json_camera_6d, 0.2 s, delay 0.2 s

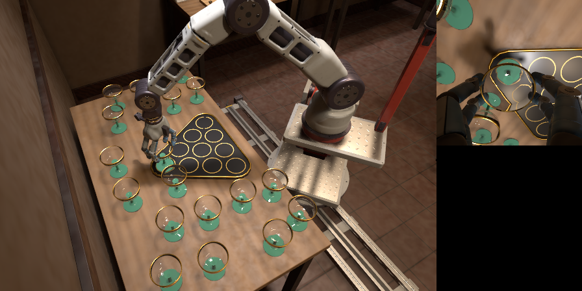R -208 13 1102, 3 67 75, 53 -64 56, 73, tips 18 -47 147, 18 42 146, -18 41 146, -18 -45 146. Base. Camera 927, -2 -67 -75
{"arm": {"position": [-0.208, 0.013, 1.102], "rotation": [-0.850, -0.378, 0.366, 0.525, -0.644, 0.557], "gripper": 0.073, "thumb": [0.018, -0.047, 0.147], "index": [0.018, 0.042, 0.146], "middle": [-0.018, 0.041, 0.146], "ring": [-0.018, -0.045, 0.146]}, "base": [0.000, 0.000, 0.000]}

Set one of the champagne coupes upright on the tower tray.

{"arm": {"position": [-0.208, 0.013, 1.102], "rotation": [-0.850, -0.378, 0.366, 0.525, -0.644, 0.556], "gripper": 0.092, "thumb": [0.018, -0.056, 0.147], "index": [0.018, 0.054, 0.146], "middle": [-0.018, 0.054, 0.147], "ring": [-0.018, -0.055, 0.147]}, "base": [0.000, 0.000, 0.000]}
